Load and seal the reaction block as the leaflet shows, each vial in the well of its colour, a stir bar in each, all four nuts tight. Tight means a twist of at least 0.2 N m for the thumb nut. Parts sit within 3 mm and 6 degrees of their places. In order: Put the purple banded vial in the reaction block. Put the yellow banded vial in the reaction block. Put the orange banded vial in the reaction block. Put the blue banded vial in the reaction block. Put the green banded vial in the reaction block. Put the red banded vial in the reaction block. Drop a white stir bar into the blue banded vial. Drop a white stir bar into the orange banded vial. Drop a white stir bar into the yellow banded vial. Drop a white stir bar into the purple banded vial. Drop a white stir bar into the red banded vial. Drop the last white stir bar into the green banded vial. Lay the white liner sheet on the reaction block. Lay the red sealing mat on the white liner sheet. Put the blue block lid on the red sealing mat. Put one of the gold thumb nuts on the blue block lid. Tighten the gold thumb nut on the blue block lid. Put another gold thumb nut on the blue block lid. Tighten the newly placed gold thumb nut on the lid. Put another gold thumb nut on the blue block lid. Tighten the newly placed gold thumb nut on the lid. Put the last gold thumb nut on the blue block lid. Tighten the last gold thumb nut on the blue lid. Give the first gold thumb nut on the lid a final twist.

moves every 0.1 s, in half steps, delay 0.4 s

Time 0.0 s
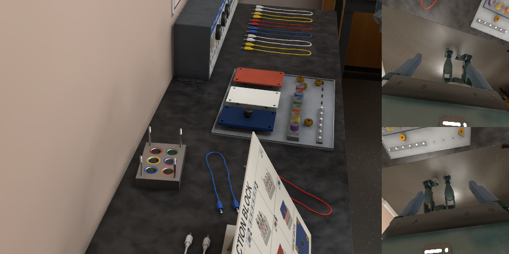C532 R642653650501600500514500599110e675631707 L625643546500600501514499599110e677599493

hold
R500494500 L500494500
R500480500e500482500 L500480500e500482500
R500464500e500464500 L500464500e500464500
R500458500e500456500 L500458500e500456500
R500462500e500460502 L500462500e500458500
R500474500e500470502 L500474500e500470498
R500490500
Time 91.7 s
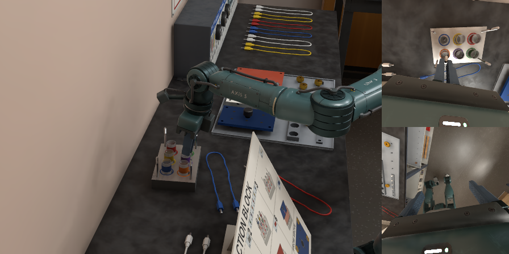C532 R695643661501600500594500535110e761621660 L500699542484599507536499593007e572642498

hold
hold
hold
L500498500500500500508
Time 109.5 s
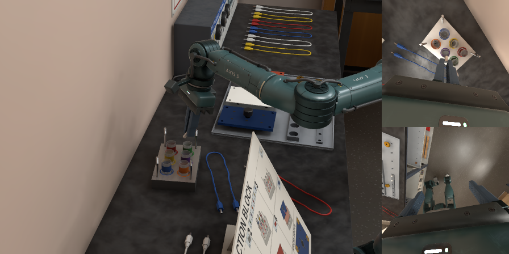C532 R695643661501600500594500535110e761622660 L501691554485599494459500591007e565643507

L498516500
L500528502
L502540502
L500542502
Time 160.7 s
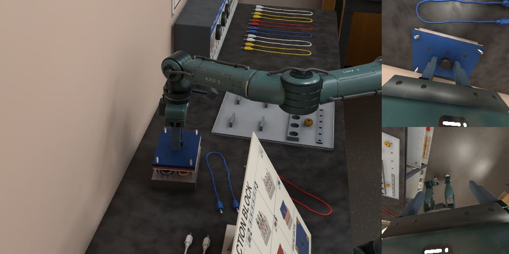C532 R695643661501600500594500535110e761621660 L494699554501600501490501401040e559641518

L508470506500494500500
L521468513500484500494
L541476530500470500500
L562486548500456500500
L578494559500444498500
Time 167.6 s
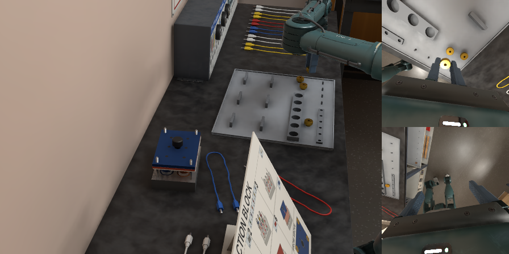C532 R695643661501600500594500535110e761621660 L597699668500600501480499598025e573642599

L402488410498468500500e468496397
L400490412500466502500e476500399
L401492414500466500500e486498406
L398494412498464500500
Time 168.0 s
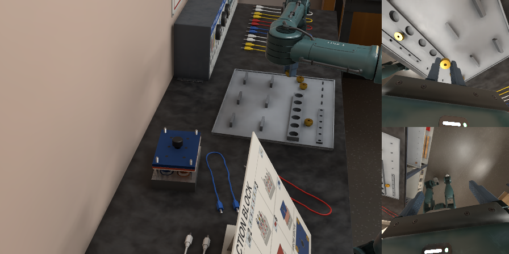C532 R695643661500600500594500535110e761621660 L576694648501600500460500592025e559640578

L401494414498464500500
L399496414500462502500
L397498414500462502500
L399498416498460500500
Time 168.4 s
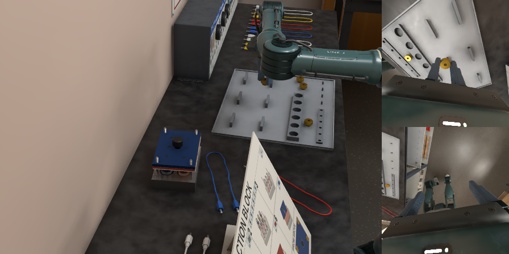C532 R695643661501600500594500535110e761621660 L555692629501600501438500579025e554639556

L399496414498458500500
L401496416500458500500
L401498414500456502500
L401498414500454502500
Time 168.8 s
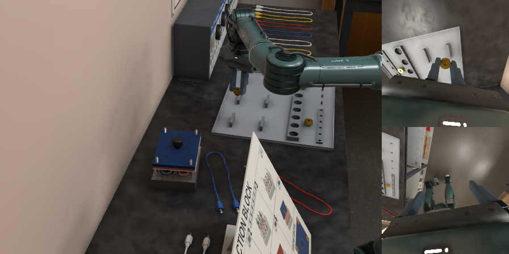C532 R695643661501600500594500535110e761621660 L533691610500600501418500558025e554640539

L403498418500456502500
L409498419498456500500
L427498435498464502500
L444498450500472502500
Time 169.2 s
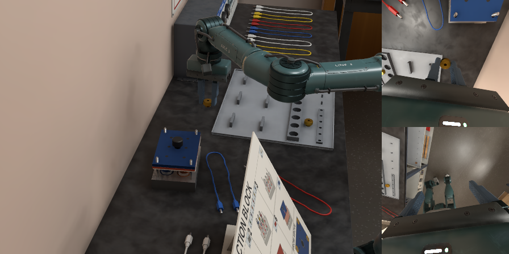C532 R695643661501600500594500535110e761621660 L511691592501600501404501528025e555641531

L463498467500480502500
L475498479500486500500
L481498485498490500500
L483498487500492502500
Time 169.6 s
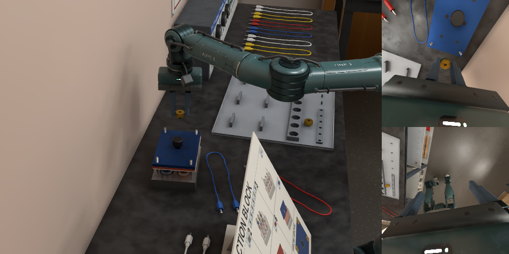C532 R695643661501600500594500535110e761621660 L493690576501600501400501499025e555641532

L485500487500492502500
L487500486500494500500
L492500494500496500500
hold
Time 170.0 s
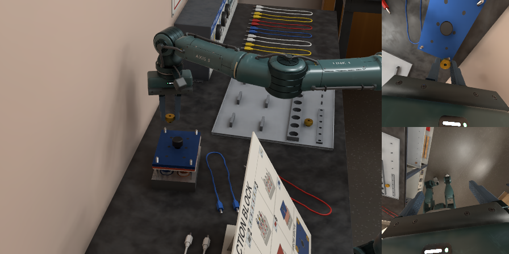C532 R695643661501600500594500535110e761621660 L488690571501600501401501488025e554641536

hold
hold
hold
hold
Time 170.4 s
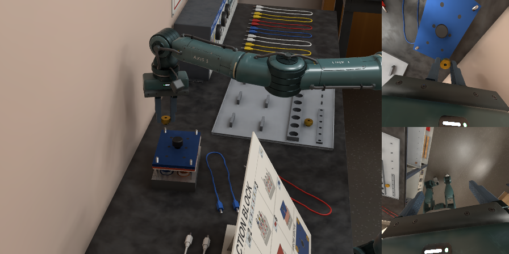C532 R695643661501600500594500535110e761621660 L486690569500600501401501484025e554640537

hold
L498506506
L498514512
L499518516
L497520514
L498518510
L500516504
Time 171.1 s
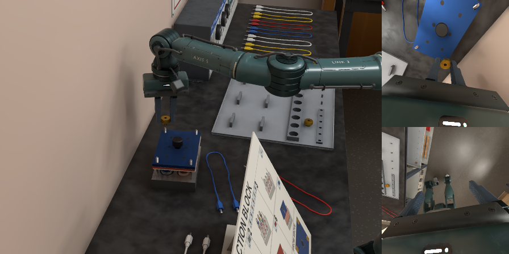C532 R695643661501600500594500535110e761621660 L486691570500600501401500484025e554641538

L500514500
L500514500
L500514500
L500512500
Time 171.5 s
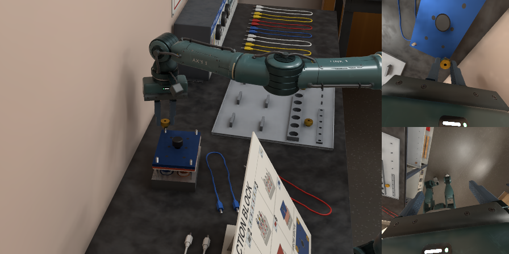C532 R695643661501600500594500535110e761621660 L485695573500600501401500484025e554642541

L500506500
L500502500
hold
hold
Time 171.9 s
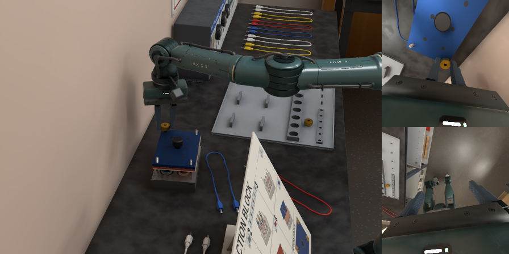C532 R695643661501600500594500535110e761621660 L485698573500600501401500484025e554643541

L500502500500544500500
L500502500500590500500
L500502500498606500500
L500502500498606500500
L500502500500606500500
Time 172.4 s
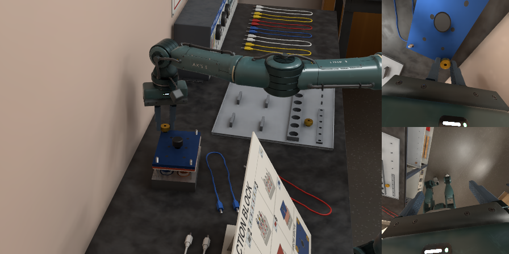C532 R695643661501600500594500535110e761621660 L485699573500600501401500488025e554643541

L500502500500606498500
L500502500500608500500
L500502502500608500500
L500502500498608500500e498494500
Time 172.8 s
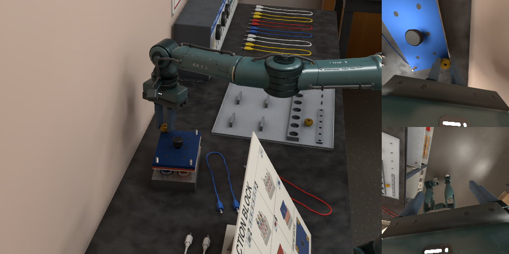C532 R695643661501600500594500535110e761621660 L485699573500600501421499561024e554643541

L500502500498606500500
L500502500500606500500
L500502500500608500500
L500502500498608500500
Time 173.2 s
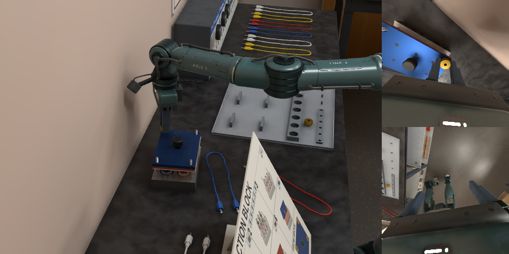C532 R695643661501600500594500535110e761621660 L485699573500600501489499599024e554644541

L500502500498606500500
L500502500500606500500
L500502500500608500500
L500502500500606500500
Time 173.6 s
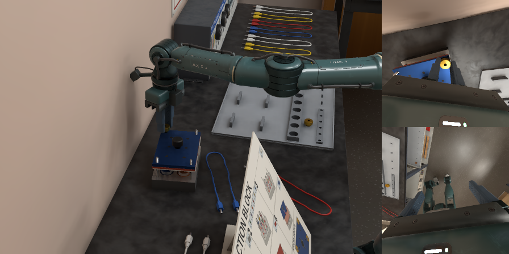C532 R695643661501600500594500535110e761621660 L485699573500600501564499577024e554643541

L500502500498606500500
L500502500498608500500
L500502500500608500500e498494498
L500502500500606500500
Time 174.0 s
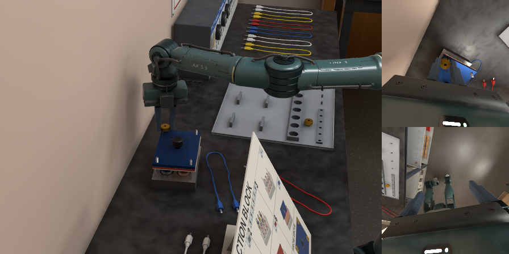C532 R695643661501600500594500535110e761621660 L485699573500600501600500508024e554643541

L500502500500592500500
L500502500500518500500
L500502500500436500515
L500502500500394500511
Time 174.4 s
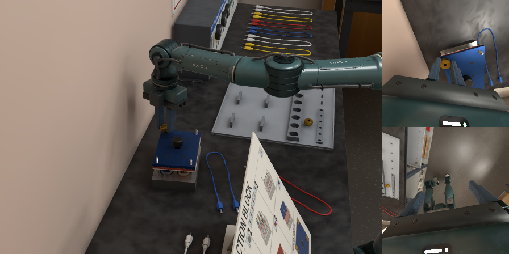C532 R695643661501600500594500535110e761621660 L485699573500600501575500434024e554643541

L500500500500388500500
L500500500500388500500
L500500500500388500500
L500500500500388500500
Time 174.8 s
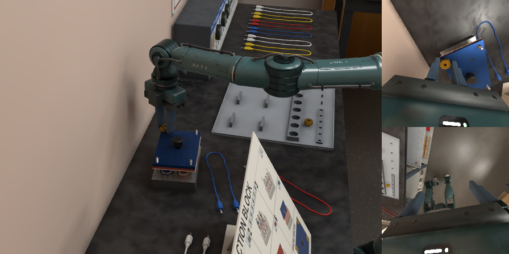C532 R695643661501600500594500535110e761621660 L485699573500600501579500438031e554643541

L500500500500388500500e498494500
L500500500500388500500
L498498500500388500500
L500500500500390500500
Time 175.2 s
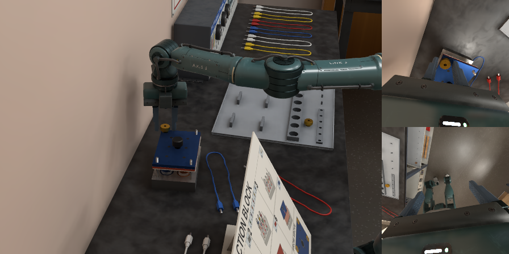C532 R695643661501600500594500535110e761621660 L485699573500600501598499518035e554644541

L500500500500388500500
L500500500500388500500
L500500500500388500500
L500500500500388502500
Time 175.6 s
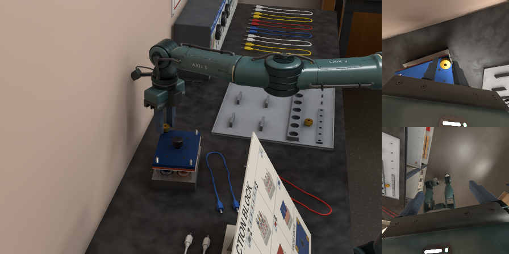C532 R695643661501600500594500535110e761621660 L485699573501600501553499585035e554643542

L500500500500388502500
L500500500502388500500e498494498
L500500500502390500500
L500500500500388500500
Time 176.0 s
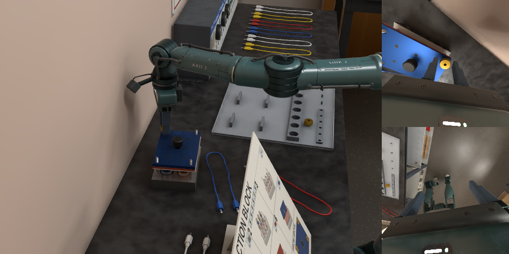C532 R695643661501600500594500535110e761621660 L485699573501600500473500596035e554644542

L500500500500396500500
L500500500500434500500
L500500500500476500500
hold
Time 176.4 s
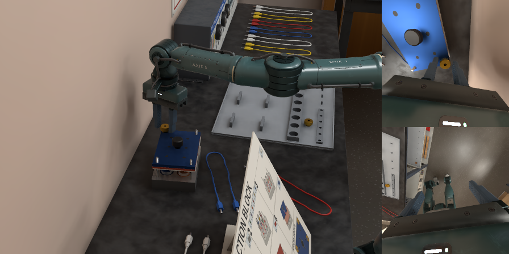C532 R695643661501600500594500535110e761621660 L485699573500600501411500545035e554643541

hold
L500500500500542500484
L500500500500584500500
L500500500500602500500
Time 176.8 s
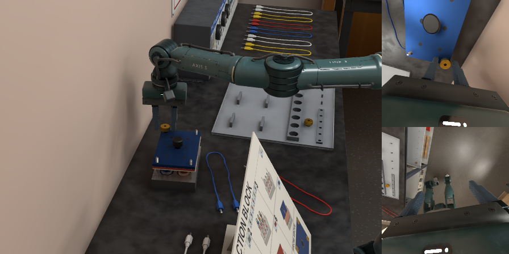C532 R695643661501600500594500535110e761621660 L485699573501600501400500506035e554643542

L500500500500602500500
L500500500500600500500
L500500500500602500500
L500500500500604500500e498494498
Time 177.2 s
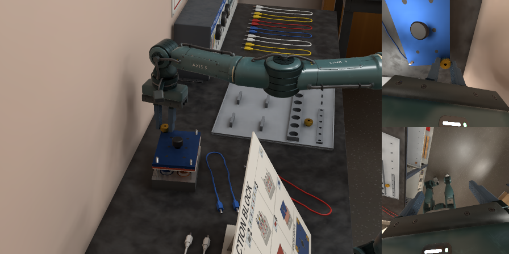C532 R695643661501600500594500535110e761621660 L485699573501600501411500545025e554643542

L500502500500602500500
L498500500500602500500
L498500500500602500500
L498500500500602500500
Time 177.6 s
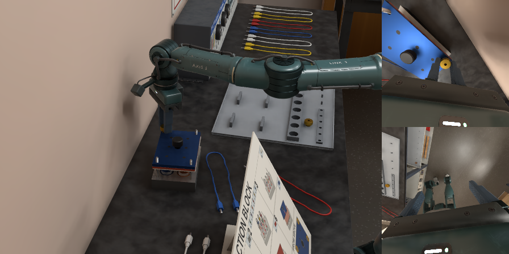C532 R695643661501600500594500535110e761621660 L485699573501600501467499594025e554644541

L500502500500602500500
L500502502500604500500
L500502502500602500500
L500502502500602500500
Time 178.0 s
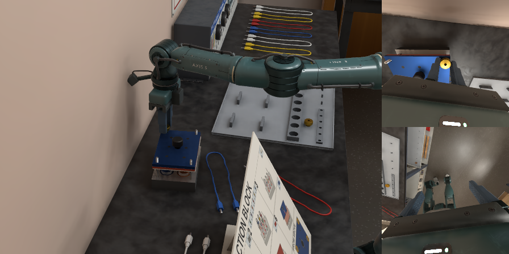C532 R695643661501600500594500535110e761621660 L485699573501600501540499591025e554643542

L500500502500602500500
L500502502500602500500e498494498
L500502502500604500500
L500500502500602500500
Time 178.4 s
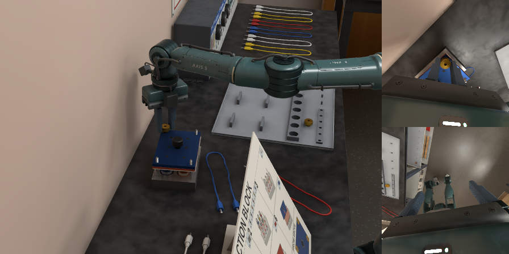C532 R695643661501600500594500535110e761621660 L485699573501600501593499538025e554644542

L500500502500602500500
L500500502500602500500
L500500502500588500500
L500500502500514500500
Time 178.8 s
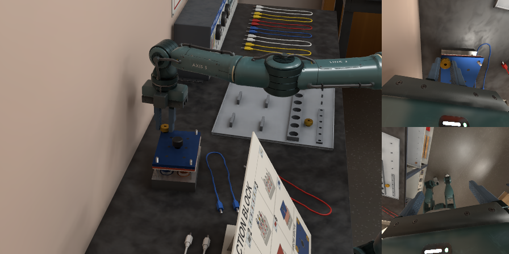C532 R695643661501600500594500535110e761621660 L485699573500600501593500463025e554643542

L502500502500434500514
L500500502500396500510
L500500500502386500500
L500502498502386500500
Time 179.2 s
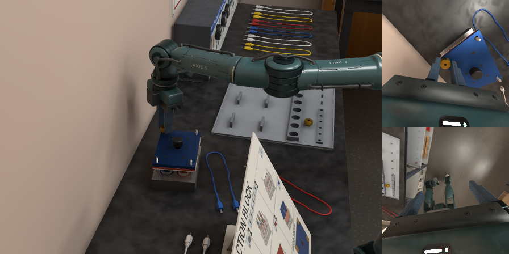C532 R695643661501600500594500535110e761621660 L485699573500600501553501415025e554643541

L500500498500388500500e498494500
L500500500500388498500
L500500500500388500500
L500500500500388500500
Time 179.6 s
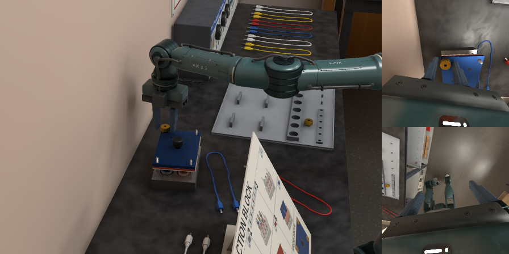C532 R695643661501600500594500535110e761621660 L485699573500600501597500474035e554644541

L500500498500388500500
L500500500500390500500
L500500500500388500500
L500500500500388500500
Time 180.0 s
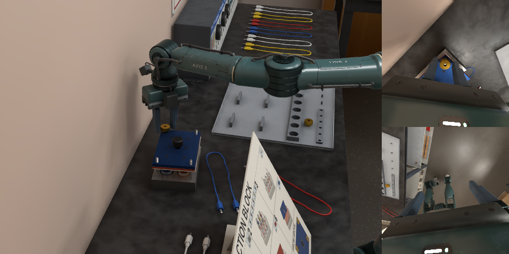C532 R695643661501600500594500535110e761621660 L485699573500600501584499554035e554643542

L500500500500390500500e498496498
L500500500500388500500
L500500500500388500500
L500500500500388500500
